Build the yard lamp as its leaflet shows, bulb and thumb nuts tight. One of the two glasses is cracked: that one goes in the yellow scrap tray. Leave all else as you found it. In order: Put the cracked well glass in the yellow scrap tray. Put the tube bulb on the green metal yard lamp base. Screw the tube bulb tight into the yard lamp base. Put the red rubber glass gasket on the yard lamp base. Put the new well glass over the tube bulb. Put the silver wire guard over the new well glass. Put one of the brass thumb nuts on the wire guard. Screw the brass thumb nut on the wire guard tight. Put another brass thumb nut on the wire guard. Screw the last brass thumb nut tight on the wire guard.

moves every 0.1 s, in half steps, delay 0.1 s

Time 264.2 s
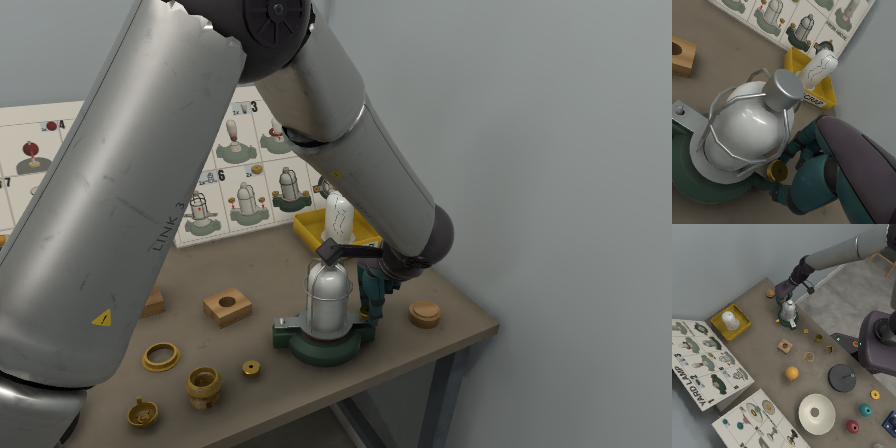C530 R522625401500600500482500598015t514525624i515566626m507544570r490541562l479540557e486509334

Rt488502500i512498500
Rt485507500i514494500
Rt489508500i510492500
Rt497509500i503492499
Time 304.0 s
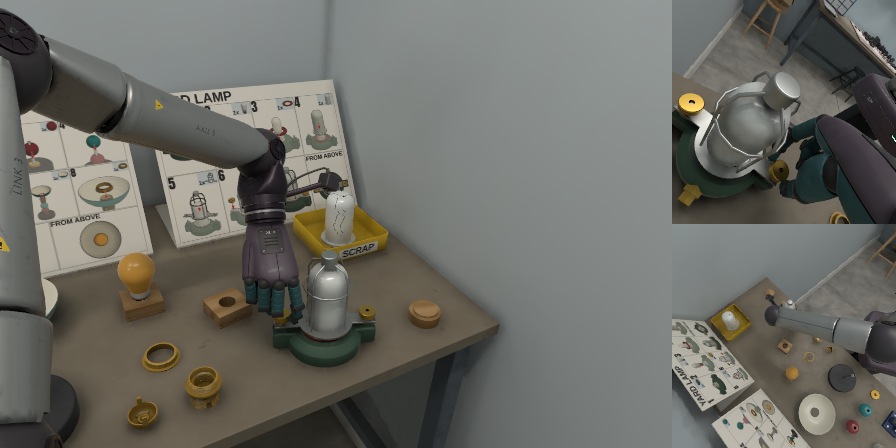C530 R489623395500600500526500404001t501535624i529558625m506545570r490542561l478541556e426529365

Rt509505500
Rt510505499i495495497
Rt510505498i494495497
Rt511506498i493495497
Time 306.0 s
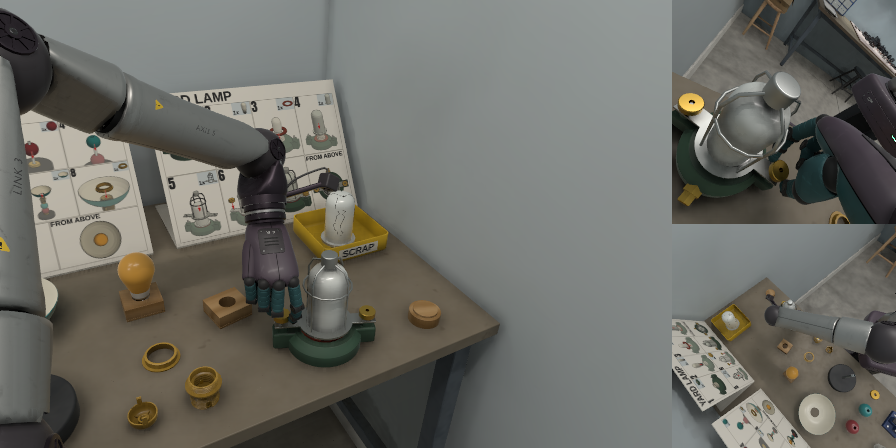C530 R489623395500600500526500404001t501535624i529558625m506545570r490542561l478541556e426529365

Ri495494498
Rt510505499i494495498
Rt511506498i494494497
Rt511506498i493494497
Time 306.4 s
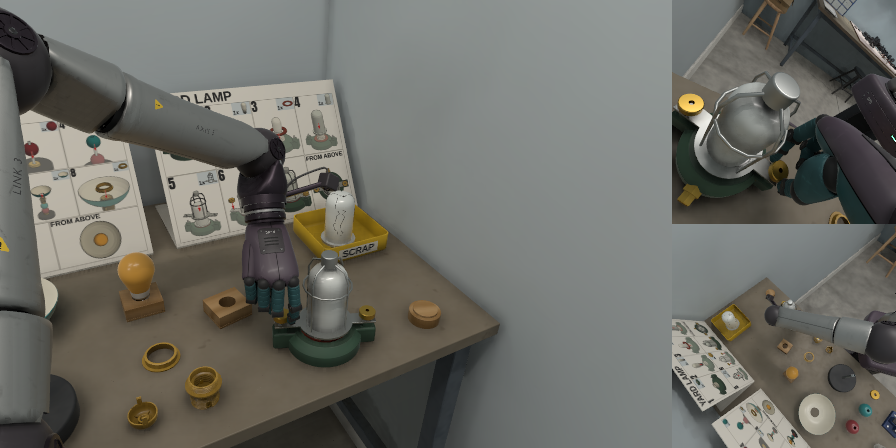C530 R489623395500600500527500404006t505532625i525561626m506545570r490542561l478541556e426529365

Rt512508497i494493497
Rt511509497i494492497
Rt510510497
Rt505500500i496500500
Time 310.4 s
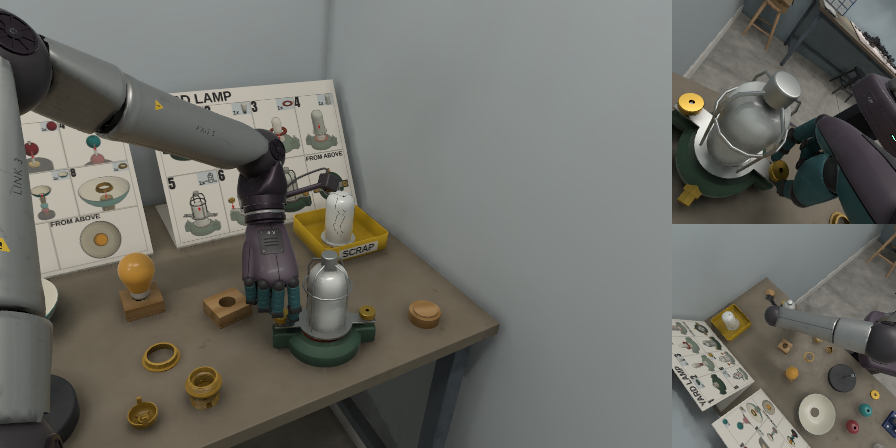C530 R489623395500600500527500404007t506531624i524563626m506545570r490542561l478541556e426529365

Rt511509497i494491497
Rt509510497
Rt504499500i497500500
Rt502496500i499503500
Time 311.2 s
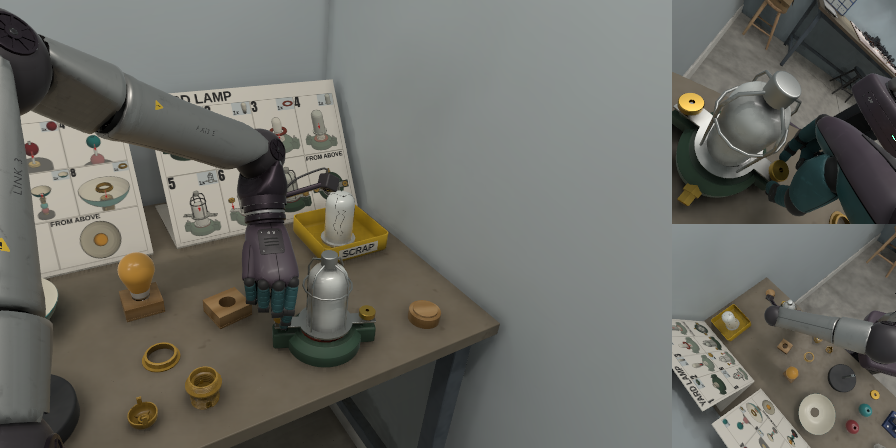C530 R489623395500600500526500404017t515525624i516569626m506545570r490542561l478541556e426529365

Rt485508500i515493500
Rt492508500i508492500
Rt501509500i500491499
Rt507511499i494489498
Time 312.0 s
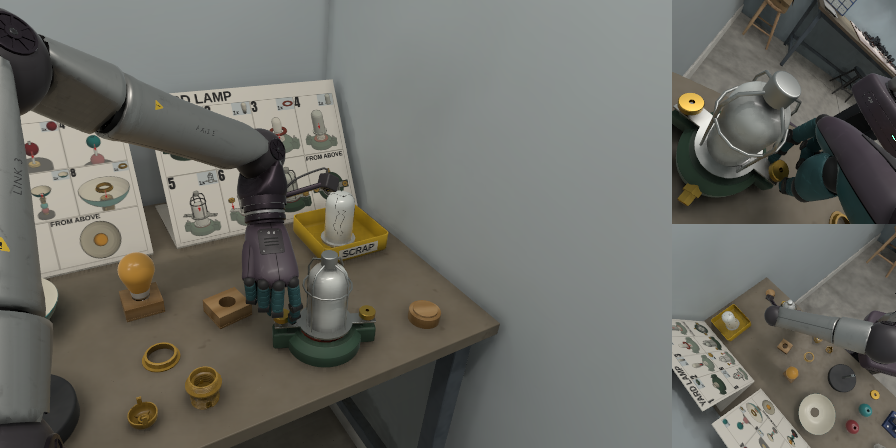C530 R489623395500600500526500404002t502535625i528559626m506545570r490542561l478541556e426529365

Rt511505498i494494497
Rt511506498i493494497
Rt511507497i493493497
Rt511509497i494492497
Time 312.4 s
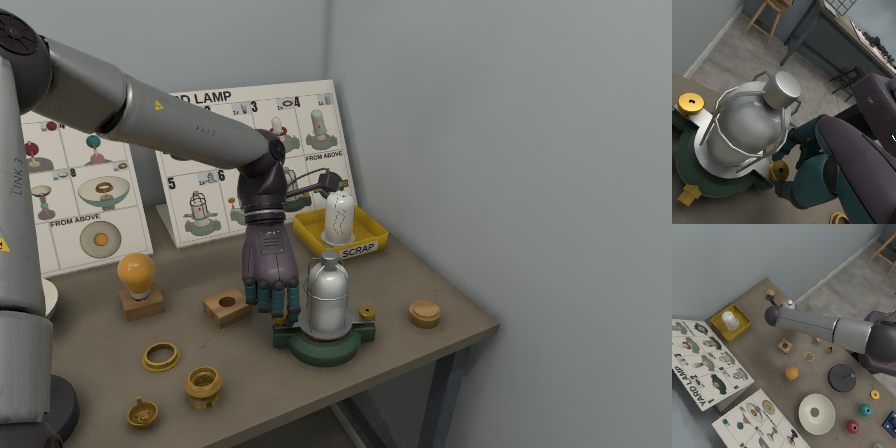C530 R489624395500600500527500404009t510530625i521564626m506545570r490542561l478541556e426529365

Ri496491497
Rt507510498i498490498
Rt503498500i498502500
Rt502495500i499504500
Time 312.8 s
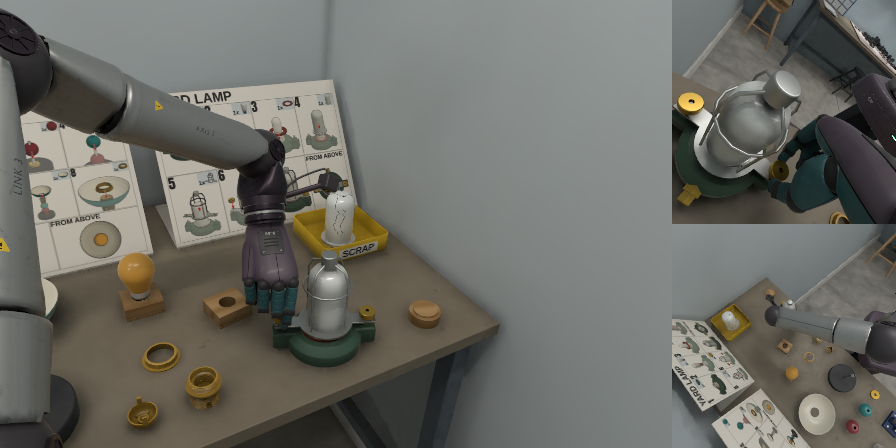C530 R489624395500600500527500404011t516529625i515565626m506545570r490542561l478541556e426529365

Rt499496500i500504500
Rt493498500i506502500
Rt486502500i513498500
Rt484507500i516494500
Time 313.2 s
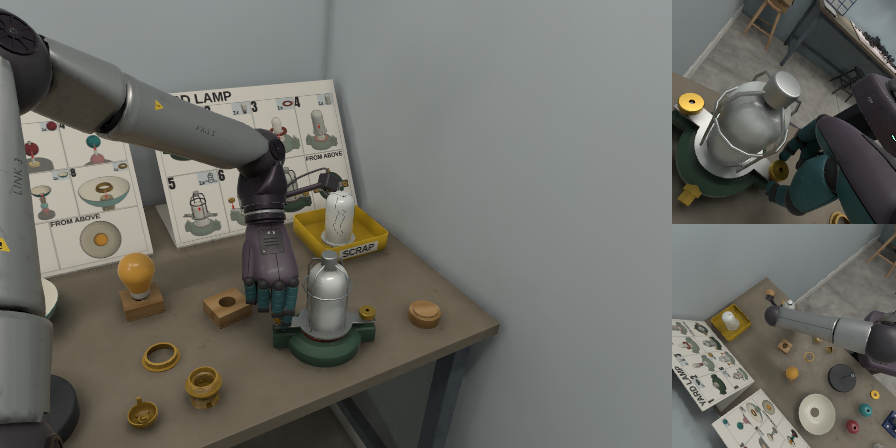C530 R489623395500600500526500404016t510525625i521568626m506545570r490542561l478541556e426529365

Rt489508500i511492500
Rt497509499i503491499
Rt505510499i496490498
Rt508511499i493489497
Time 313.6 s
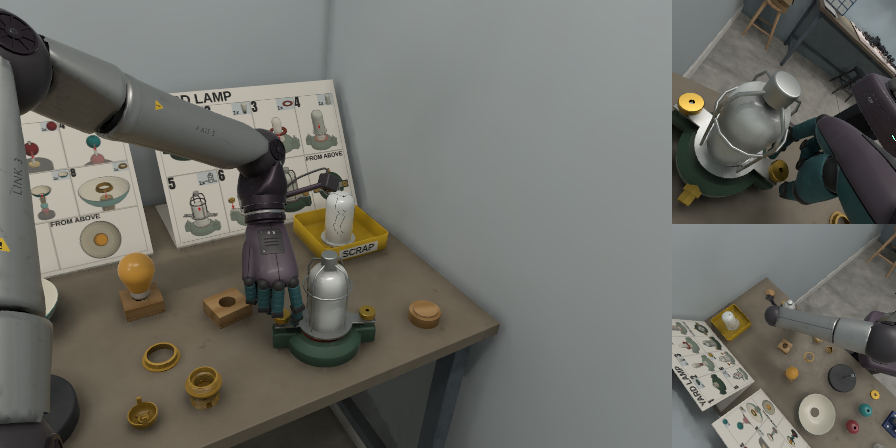C530 R489623395500600500526500404003t500534624i531560625m506545570r490542561l478541556e426529365

Rt509506500i495493498
Ri495494498
Rt510505499i495495498
Rt510505498i494495497
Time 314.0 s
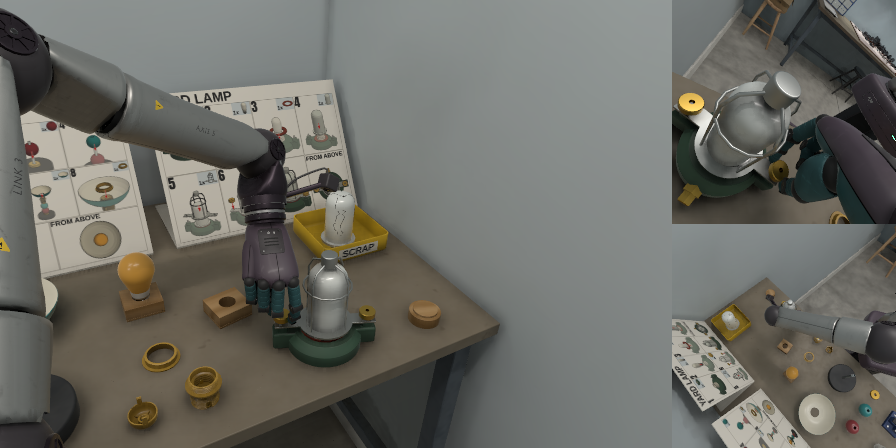C530 R489623395500600500527500404003t503534625i528559626m506545570r490542561l478541556e426529365

Rt511506498i493494497
Rt511507498i493493497
Rt511508497i494492497
Rt510509497i495491497
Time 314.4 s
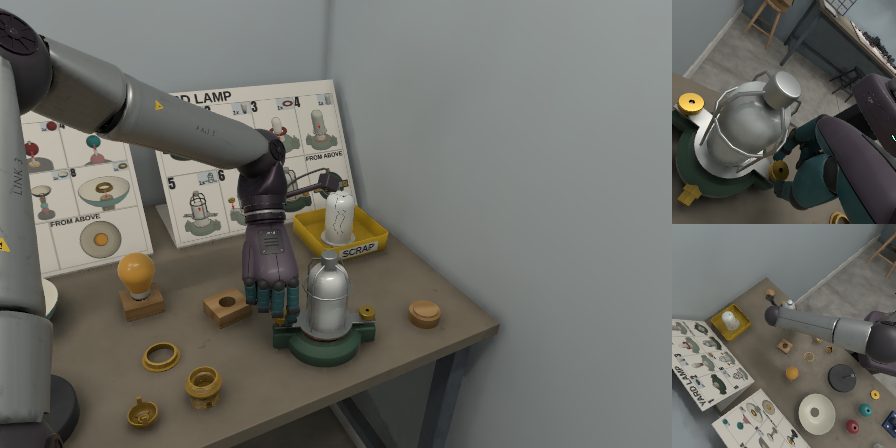C530 R489623395500600500527500404009t510530625i520564626m506545570r490542561l478541556e426529365

Rt508510497
Rt504499500i498501500
Rt503496500i499504500
Rt501495500i499504500
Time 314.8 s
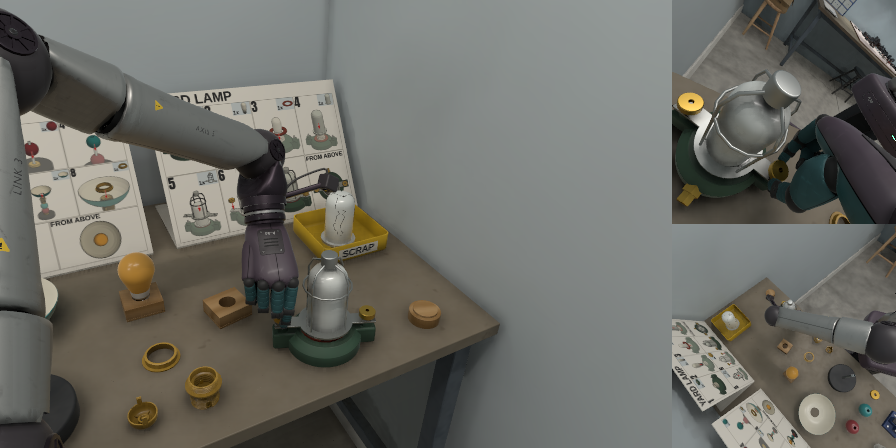C530 R489623395500600500527500404013t517527625i515566626m506545570r490542561l478541556e426529365

Rt496497500i504503500
Rt488501500i510500500
Rt484505500i515495500
Rt485508500i513493500
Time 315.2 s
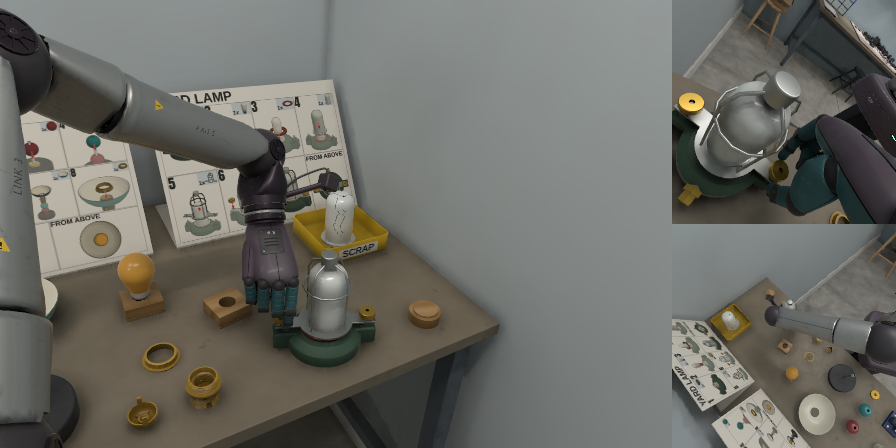C530 R489623395500600500526500404016t509525625i522568626m506545570r490542561l478541556e426529365

Rt493509499i506492499
Rt502510499i498491498
Rt508511499i494489498
Rt510506500
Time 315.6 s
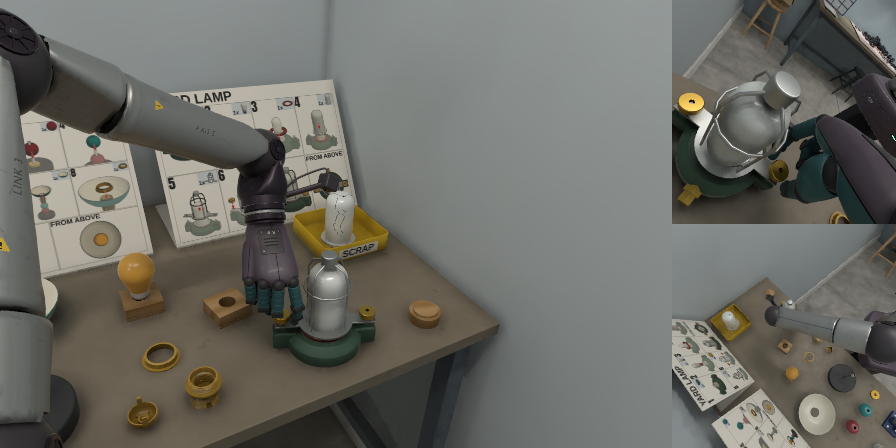C530 R489623395500600500526500404001t501536624i530559625m506545570r490542561l478541556e426529365

Ri496493499
Rt509504500i495494498
Rt509504499i494494497
Rt510504498i493494497
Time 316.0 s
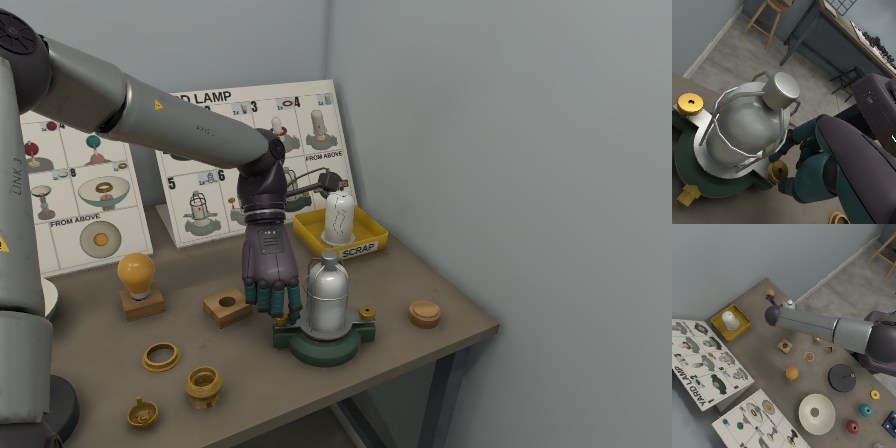C530 R489623395500600500526500404003t505534625i526560626m506545570r490542561l478541556e426529365

Rt510505498i493494497
Rt511506497i494493497
Rt510507497i494492497
Rt509508497
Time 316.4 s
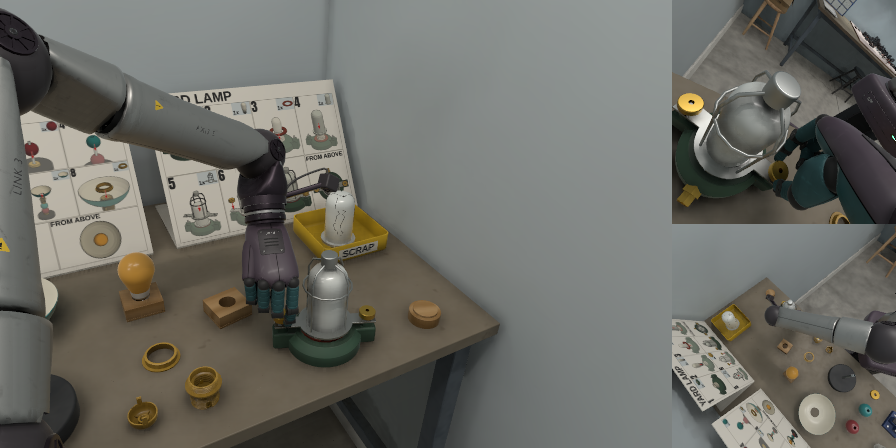C530 R489623395500600500527500404008t511531624i519564626m506545570r490542561l478541556e426529365

Rt504498500i497501500
Rt502496500i499503500
Rt501494500i499505500
Rt498495500i501503500
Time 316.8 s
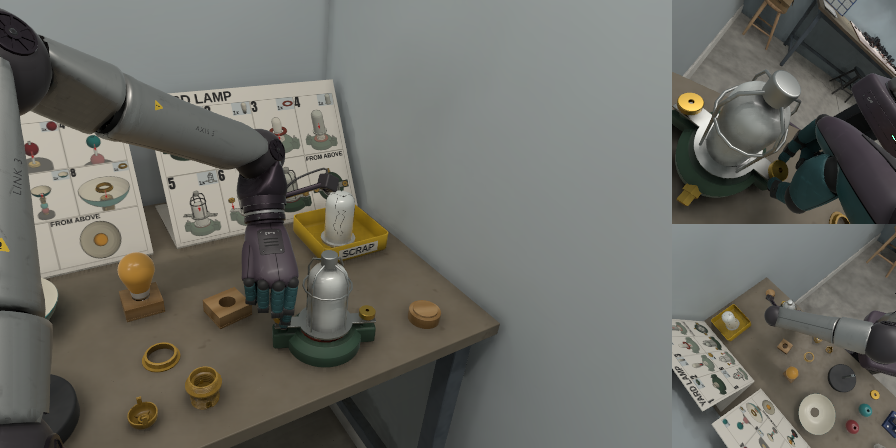C530 R489623395500600500527500404014t517527624i515567626m506545570r490542561l478541556e426529365

Rt492498500i508501500
Rt485503500i514497500
Rt484507500i515493500
Rt490508500i509492499
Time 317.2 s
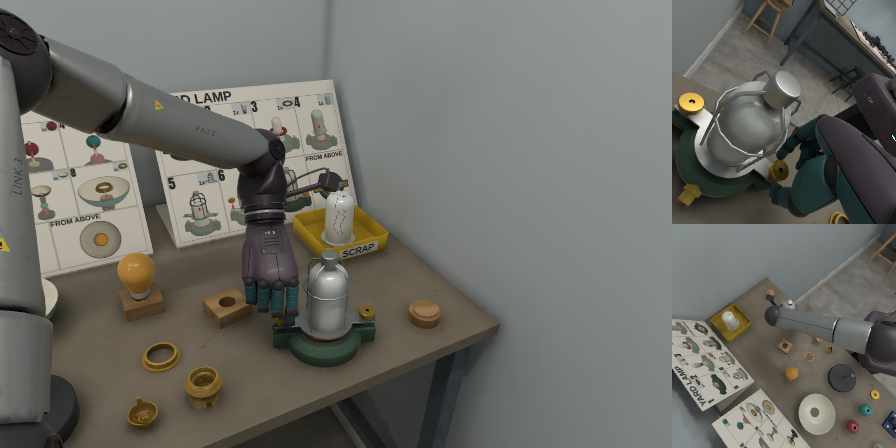C530 R489623395500600500526500404013t503527624i528566626m506545570r490542561l478541556e426529365

Rt499509500i501491499
Rt506511500i495490498
Rt508511499i494490498
Rt508506500i495493498
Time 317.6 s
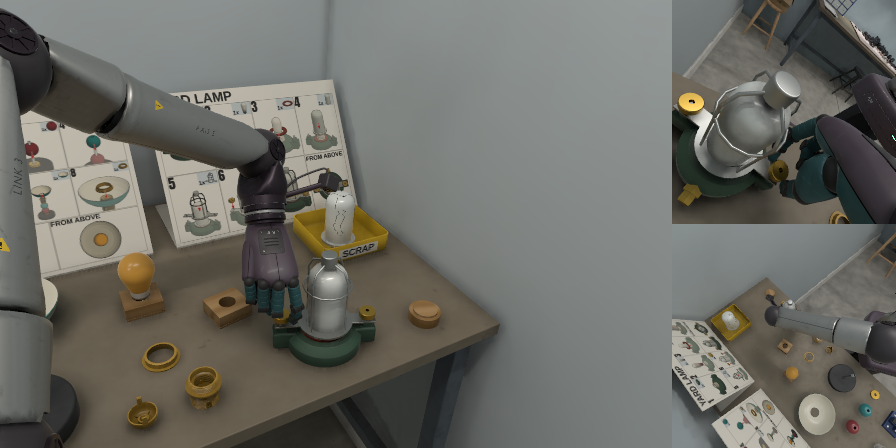C530 R489623395500600500526500404001t501535625i529558625m506545570r490542561l478541556e426529365

Rt509505499
Rt510505499i495494498
Rt511505498i494494497
Rt511506498i493494497
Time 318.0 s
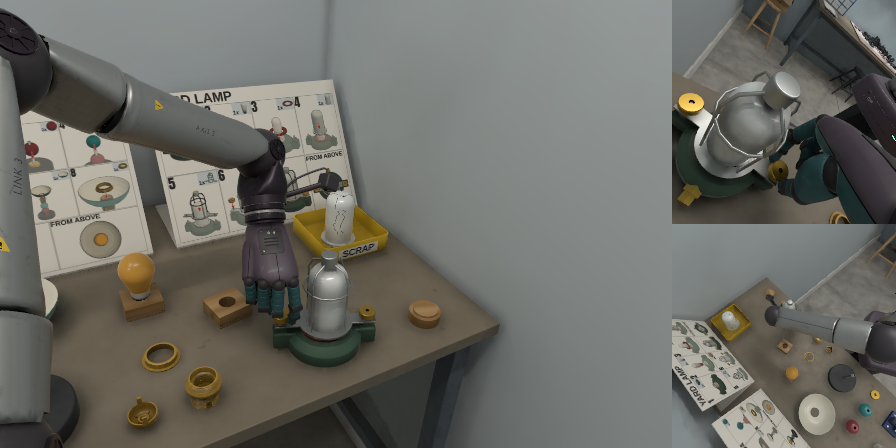C530 R489623395500600500526500404005t505532624i526561626m506545570r490542561l478541556e426529365

Rt512507498i493494497
Rt511508497i493492497
Rt511509497i495491497
hold
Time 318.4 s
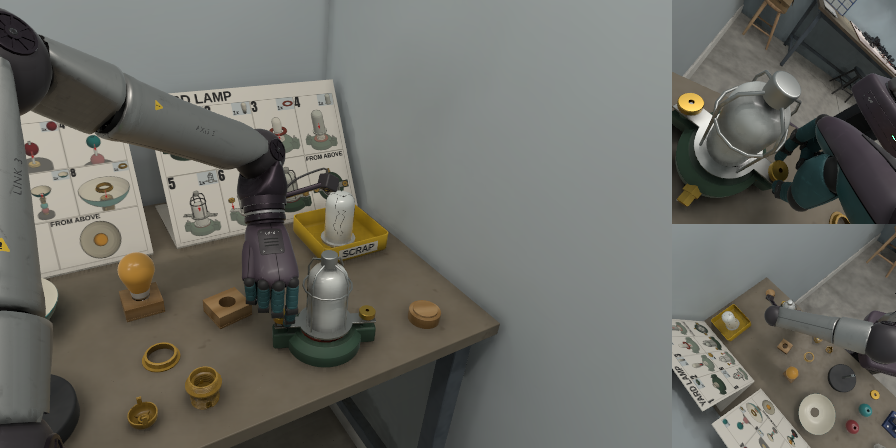C530 R489623395500600500527500404010t514529624i517565626m506545570r490542561l478541556e426529365

Rt504499500i498502500
Rt502496500i499505500
Rt500495500
Rt494497500i505502500
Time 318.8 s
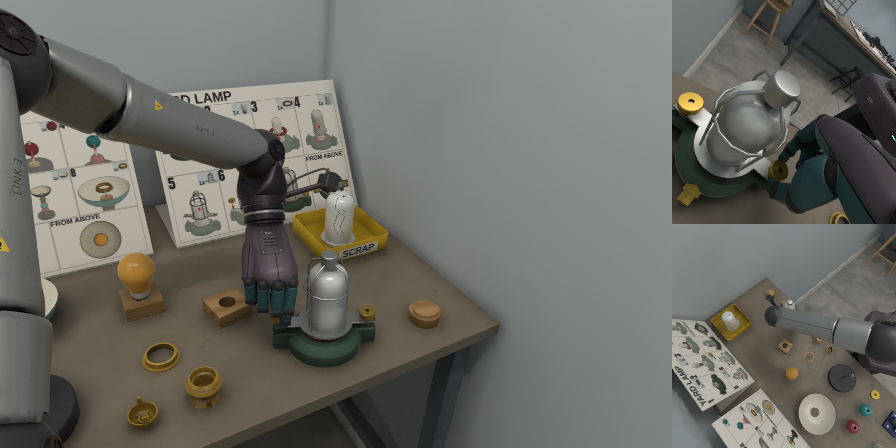C530 R489623395500600500527500404014t517527624i515568626m506545570r490542561l478541556e426529365

R500500497t487501500i511498500
Rt483506500i515494500
Rt487509500i512492500
Rt496509499i505492499
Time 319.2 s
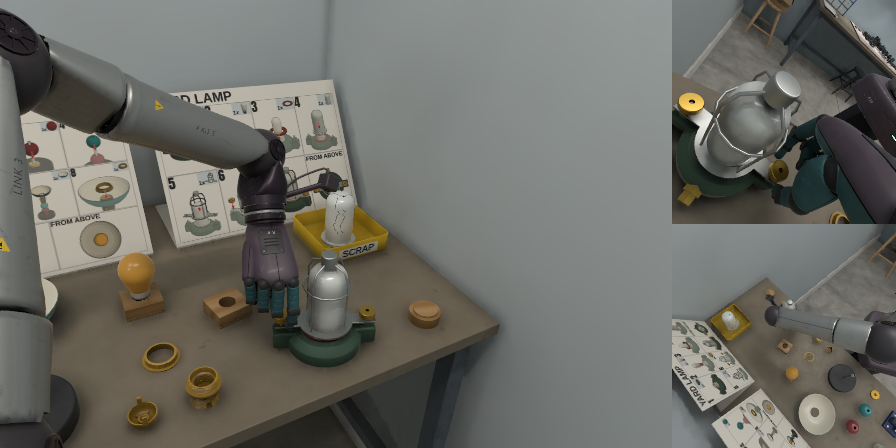C530 R489624395500600500526500404012t502527625i528565626m506545570r490542561l478541556e426529365

Rt504510499i497491498
Rt508510499i494490497
Rt509506500i495493498
Ri495494498
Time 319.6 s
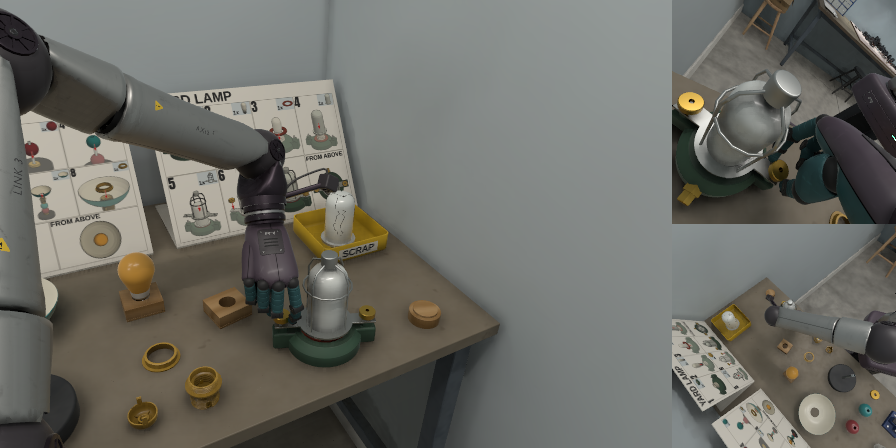C530 R489624395500600500526500404001t502535624i529559625m506545570r490542561l478541556e426529365

Rt509505499i495494498
Rt509505499i494494498
Rt511505498i494494497
Rt511506498i493494497
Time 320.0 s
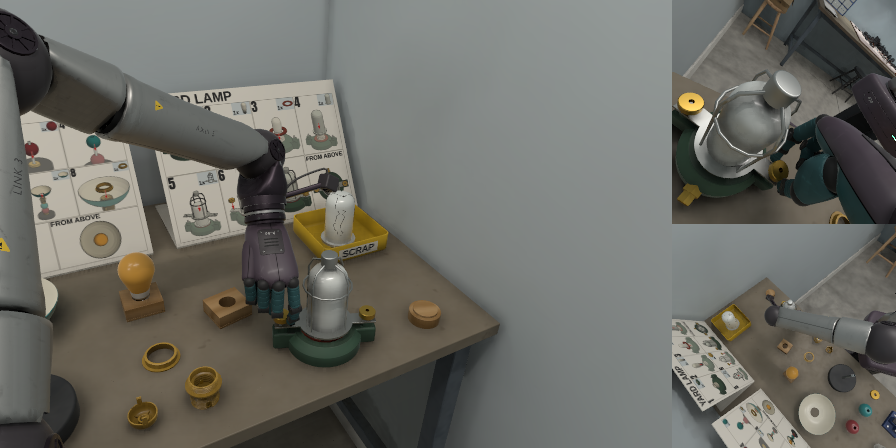C530 R489624395500600500527500404005t505532625i525561626m506545570r490542561l478541556e426529365

Rt511507497i493493497
Rt510509497i494491497
Rt509510497
Rt505499500i498501500
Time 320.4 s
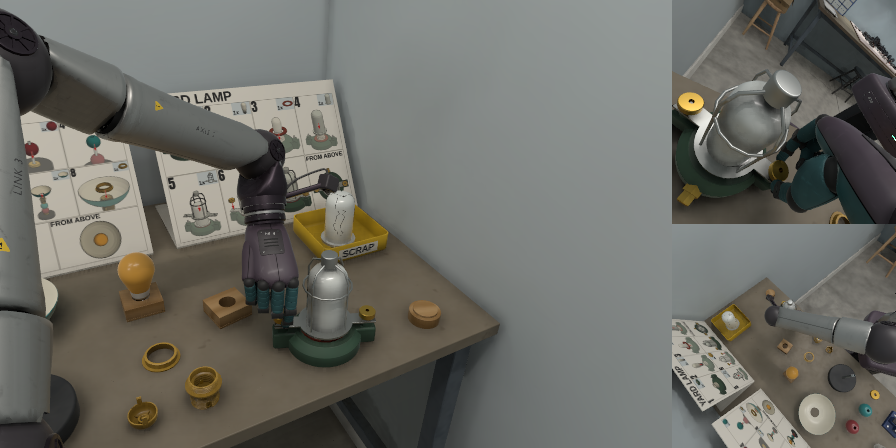C530 R489624395500600500527500404010t514529624i516565625m506545570r490542561l478541556e426530365

R501498499t503497500i499503500
Rt501495500i499504500
Rt497497500i503503500
Rt490499500i509500500
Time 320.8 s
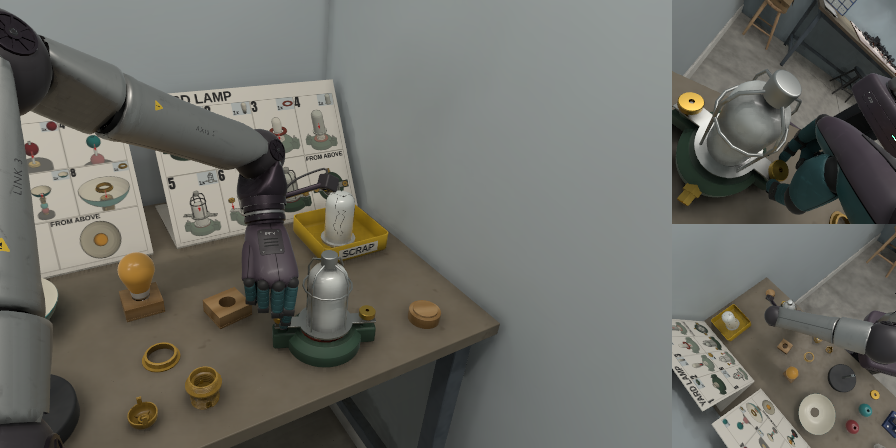C530 R489624395500600500527500404016t517525624i515568625m506545570r490542561l478541556e426529365

Rt484504500i514496500
Rt484508500i514493500
Rt492509500i508492500
Rt501510499i500491499
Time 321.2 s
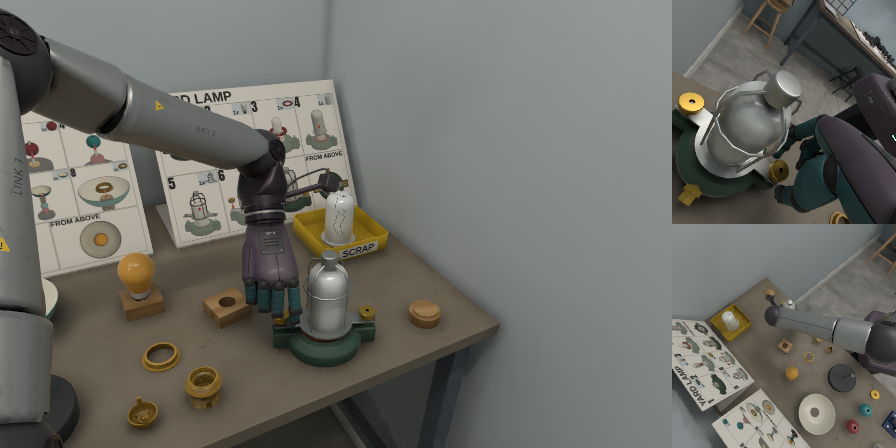C530 R489624395500600500526500404010t500529625i530564626m506545570r490542561l478541556e426529365

Rt508511499i495489498
Rt508510499i494490497
Rt508504500i495494498
Rt508504500i495495498
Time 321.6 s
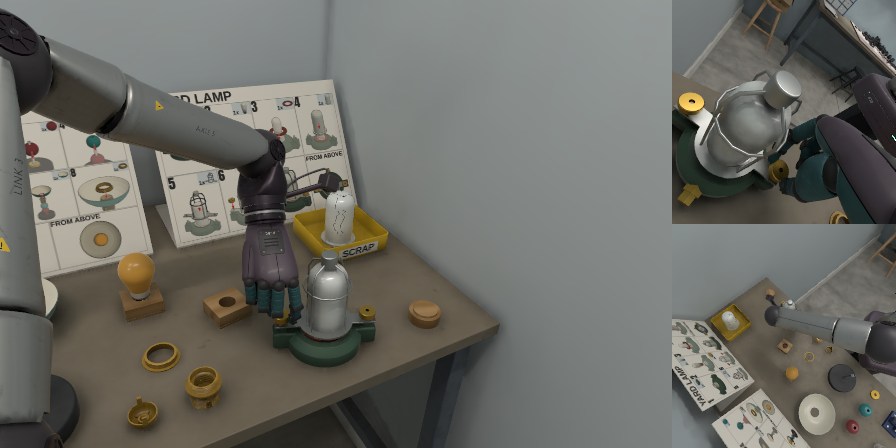C530 R489624395500600500526500404000t502537624i529558625m506545570r490542561l478541556e426529365

Rt509503499i494495498
Rt510504498i494495497
Rt511505498i494494497
Rt511506498i494493497
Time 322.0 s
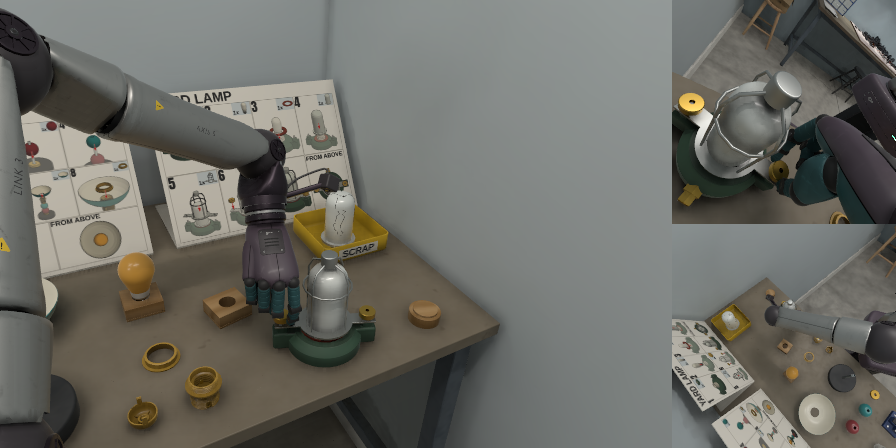C530 R489624395500600500526500404006t508532624i523562626m506545570r490542561l478541556e426529365

Rt510507497i494492497
Rt509508497i495491497
hold
Rt503496500i498502500
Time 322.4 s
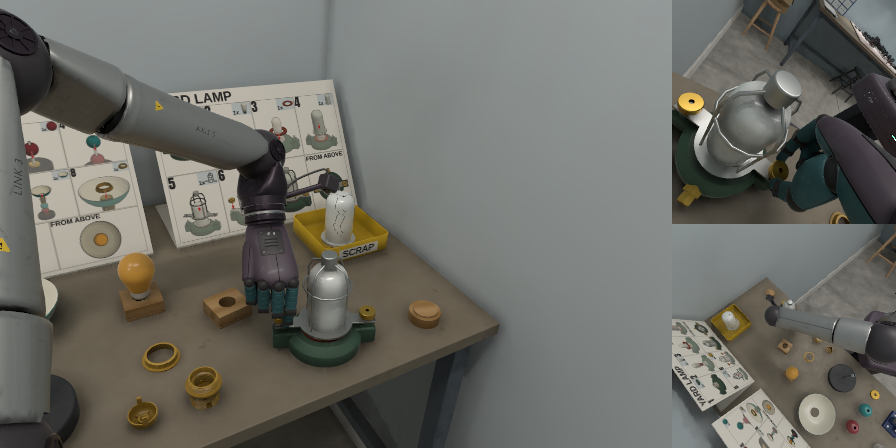C530 R489624395500600500527500404009t515531624i516564625m506545570r490542561l478541556e426530365

Rt502493500i499505500
Rt499494500i500505500
Rt492497500i506502500
Rt486502500i513498500
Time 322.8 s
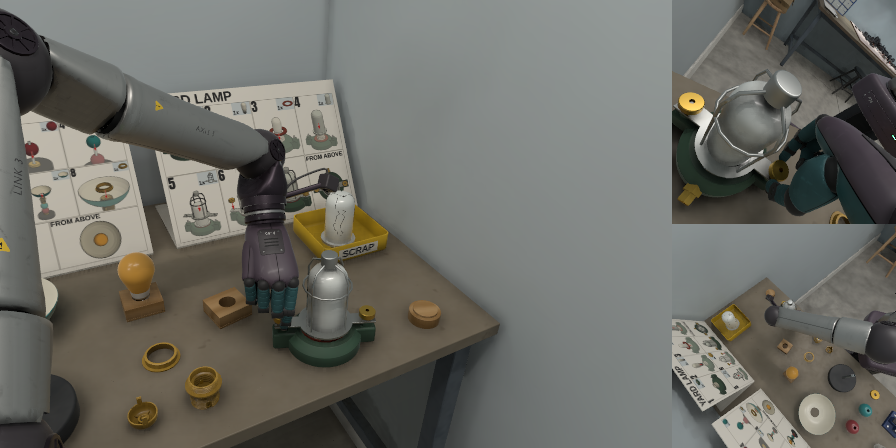C530 R489624395500600500527500404017t515525624i517569626m506545570r490542561l478541556e426529365

Rt483507500i515493500
Rt489508500i511492500
Rt497509500i503491499
Rt505510500i496490498
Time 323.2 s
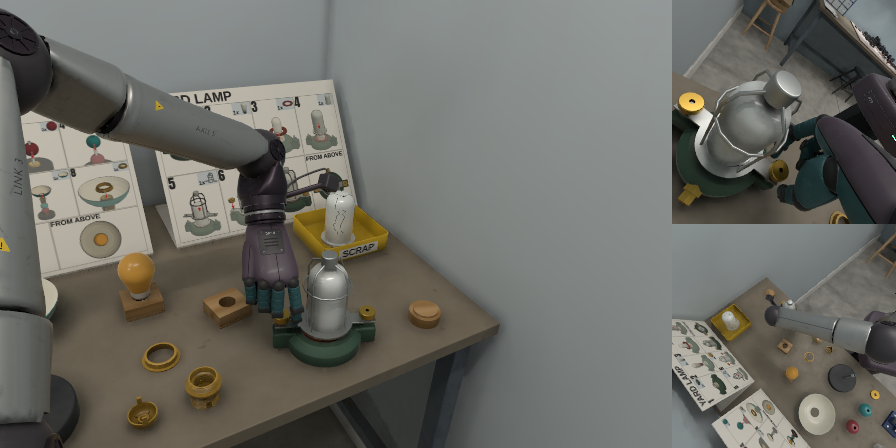C530 R489624395500600500526500404005t499532624i532561626m506545570r490542561l478541556e426529365

Rt508511499i493490497
Rt509506500i495493498
Ri495494498
Rt509505499i495494498
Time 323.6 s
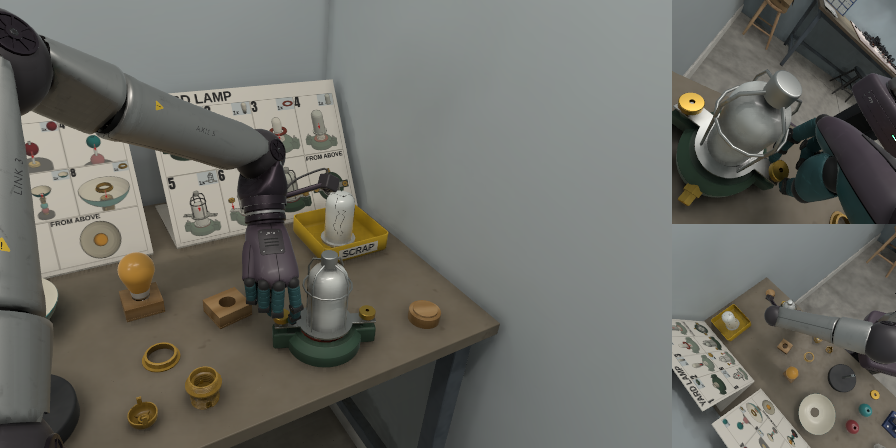C530 R489624395500600500526500404002t502535625i528559625m506545570r490542561l478541556e426529365

Rt510505498i494494497
Rt511506498i493494497
Rt512506498i493493497
Rt512508497i494492497
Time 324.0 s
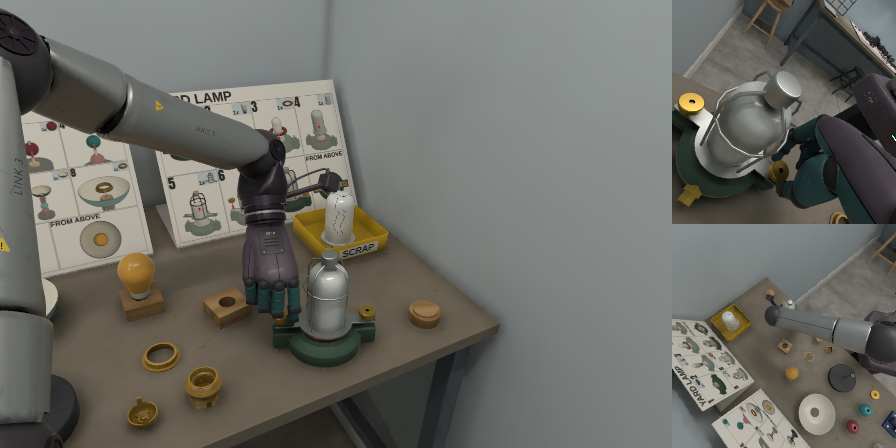C530 R489624395500600500527500404009t508530625i521563626m506545570r490542561l478541556e426530365

Rt510509497i495491497
Rt508510497
Rt503499500i497501500
Rt502496500i499504500
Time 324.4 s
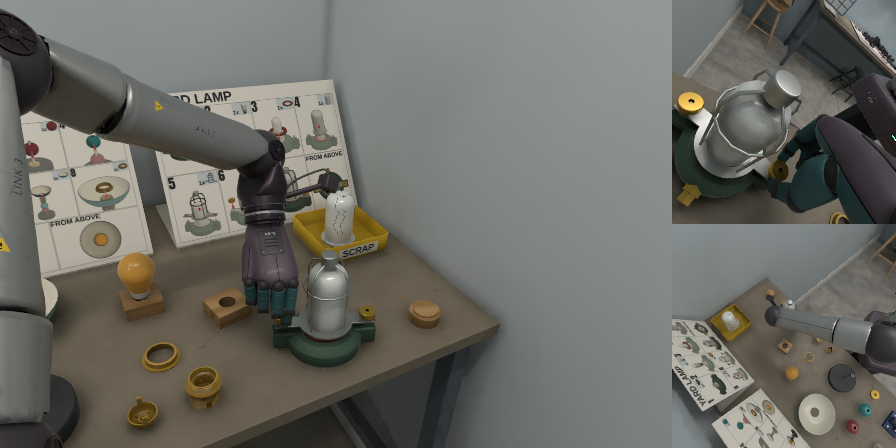C530 R489624395500600500527500404010t516529624i515565625m506545570r490542561l478541556e426530365

Rt501495500i500505500
Rt496497500i504503500
Rt488500500i510500500
Rt484505500i515495500
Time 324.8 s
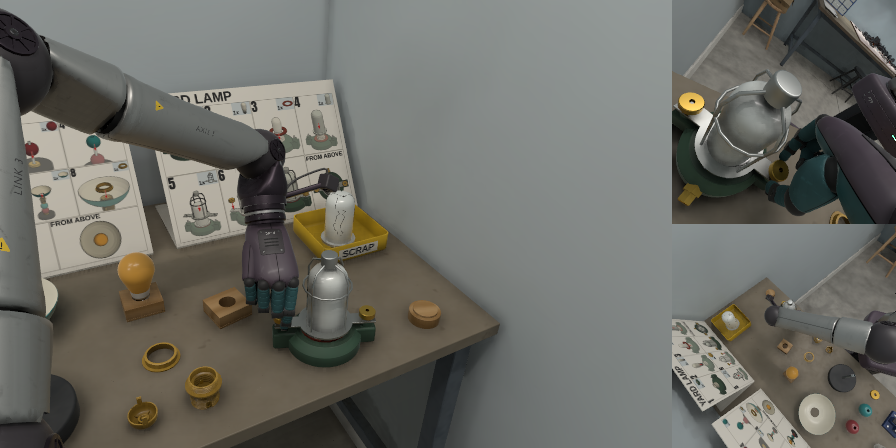C530 R489624395500600500527500404017t515524625i517569626m506545570r490542561l478541556e426529365

Rt485508500i513492500
Rt493509500i506492500
Rt502510499i498490498
Rt508511499i494489498
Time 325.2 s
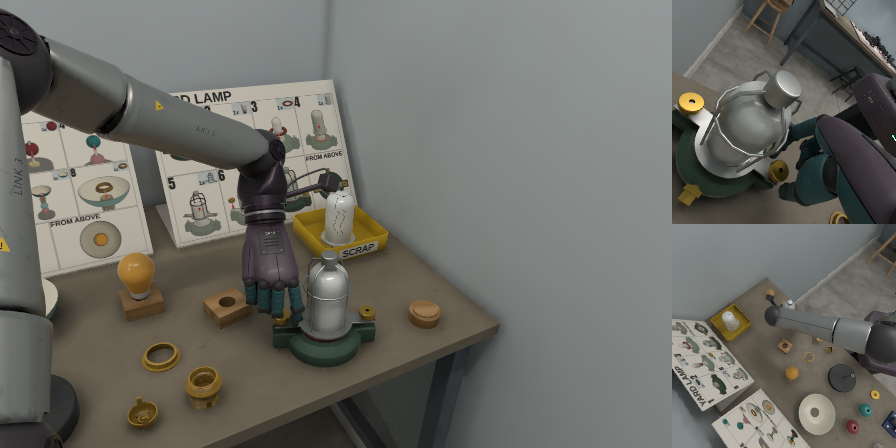C530 R489624395500600500526500404005t499532625i531561626m506545570r490542561l478541556e426529365

Rt510507500i495492498
Rt509505500
Rt509505499i495494497
Rt510505498i494495497
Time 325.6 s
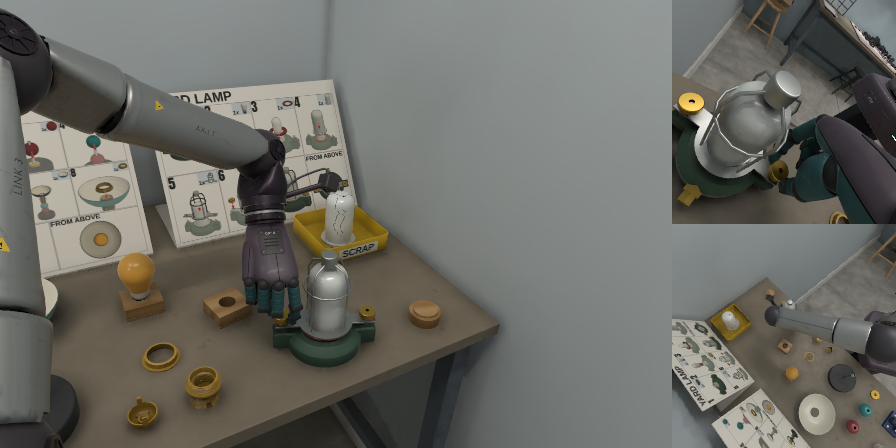C530 R489624395500600500526500404002t503534625i528559626m506545570r490542561l478541556e426529365

Rt511505498i493495497
Rt511506498i493494497
Rt511507498i493493498
Rt511509497i494491497
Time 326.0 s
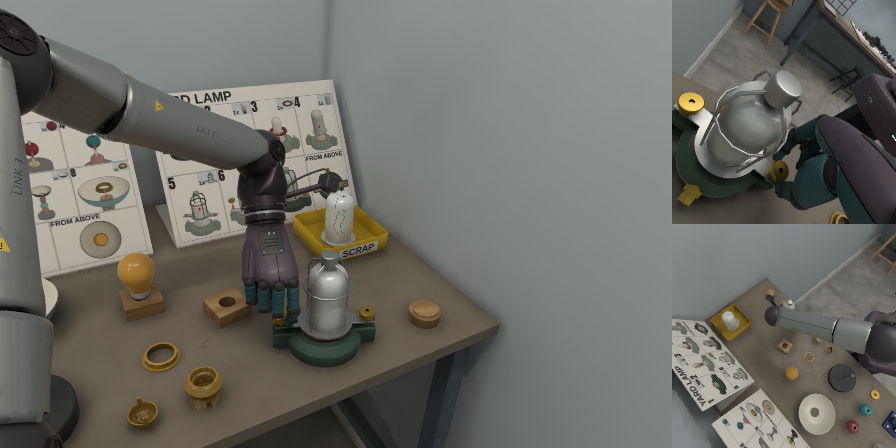C530 R489624395500600500527500404009t509530625i520564626m506545570r490542561l478541556e426530365

Rt510510497
Rt505500500i497500500
Rt503497500i499503500
Rt501495500i499504500
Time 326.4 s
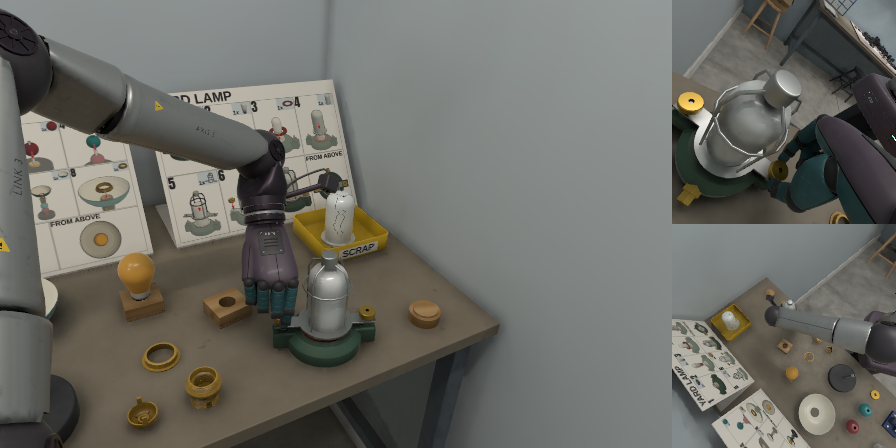C530 R489624395500600500527500404012t516528625i515566626m506545570r490542561l478541556e426530365

Rt499496500i502503500
R500500497t492499500i508501500
Rt485504500i513497500
Rt484508500i515493500
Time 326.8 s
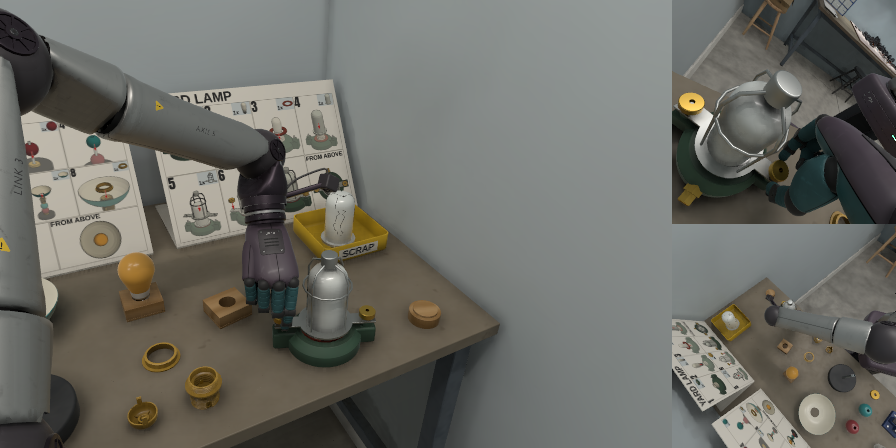C530 R489624395500600500526500404017t512525625i520569626m506545570r490542561l478541556e426530365

Rt490508499i509492499
Rt499509499i502491499
Rt506510499i495490498
Rt508510499i494490498
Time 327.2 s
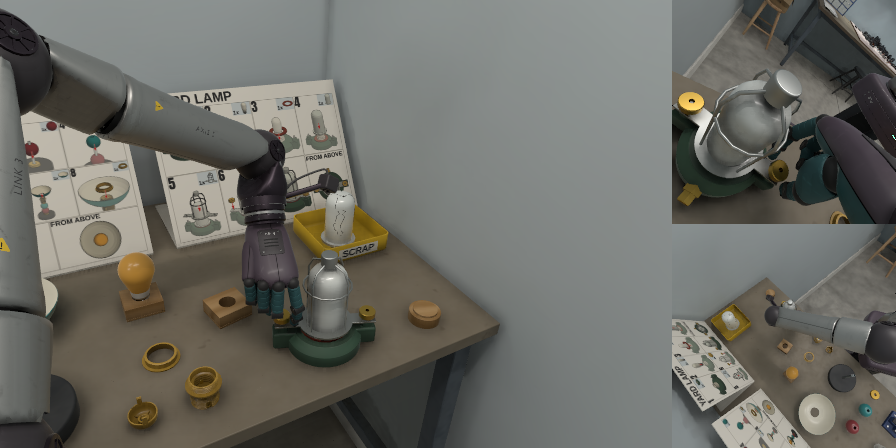C530 R489624395500600500526500404003t500534624i531559625m506545570r490542561l478541556e426530365

Rt508506500i495493498
Rt508505500i495494498
Rt510505499i495494497
Rt511505498i494495497
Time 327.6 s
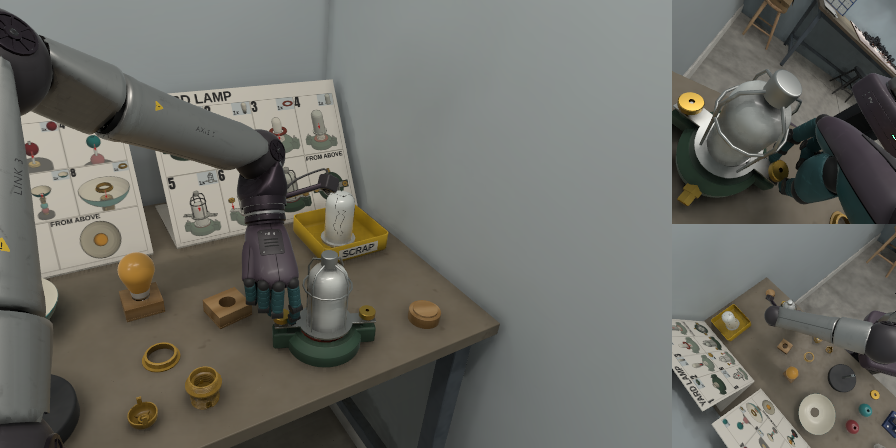C530 R489624395500600500527500404003t503533625i527560626m506545570r490542561l478541556e426530365

Rt511506498i493494497
Rt512507497i493493497
Rt511508497i493492497
Rt510509497
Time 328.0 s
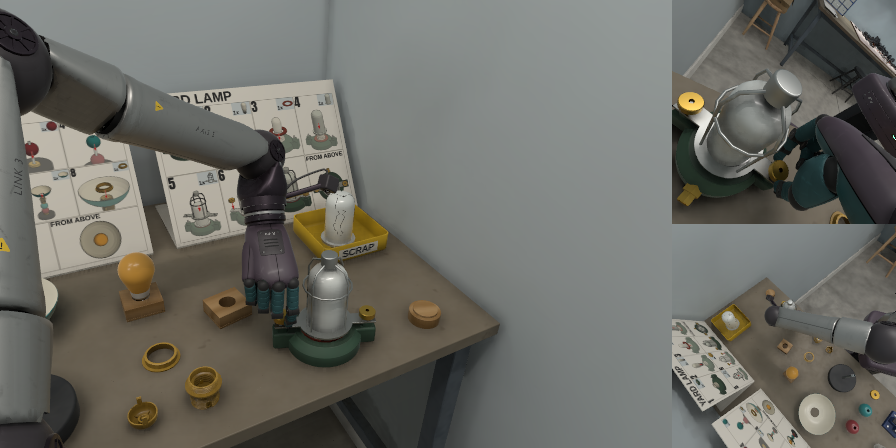C530 R489624395500600500527500404009t510530624i520564626m506545570r490542561l478541556e426530365

hold
Rt503499500i498502500
Rt502496500i498505500
Rt500496500i499504500
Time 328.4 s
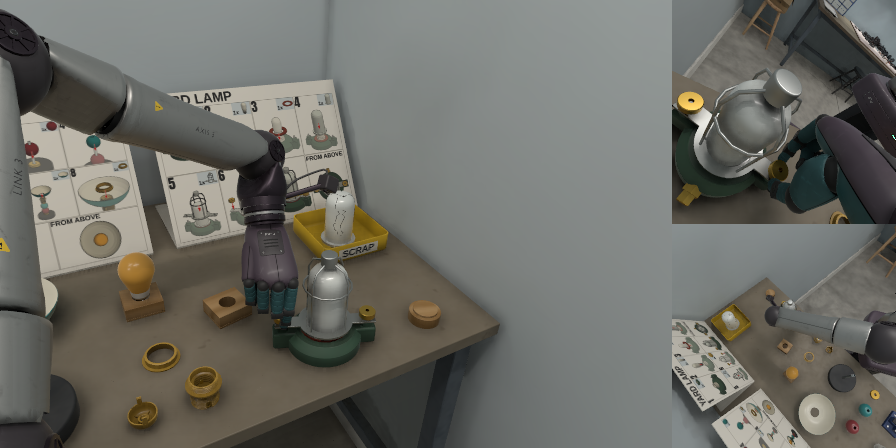C530 R489624395500600500527500404013t516527624i515567626m506545570r490542561l478541556e426530365

Rt495497500i505502500
Rt488501500i512498500
Rt484506500i516494500
Rt487508500i512492500
